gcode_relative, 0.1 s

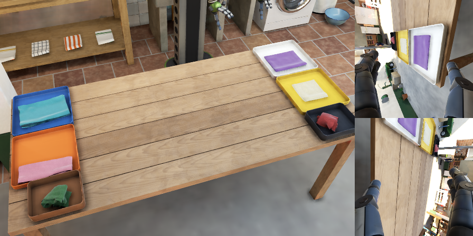R 497 -55 230, 82 21 -53, 51 13 85, 126, tips 0 -76 145, 12 74 146, -12 74 147. L 506 247 231, 82 -23 -53, -51 14 -85, 126, tips 0 75 145, 12 -74 146, -12 -74 147. Base. Camera 2087 -1100 1393, -61 27 -74, 41 91 0

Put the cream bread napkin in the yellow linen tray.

M2
